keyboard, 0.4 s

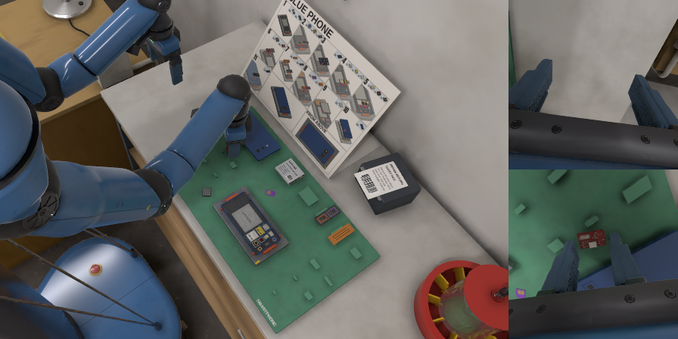R 1 1035 674, 0 100 -1, -18 1 98, 39. L -181 937 854, 1 100 1, -63 0 78, 94. Base. Camera 1069, 5 86 50, 100 -6 0

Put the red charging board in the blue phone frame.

R> f3
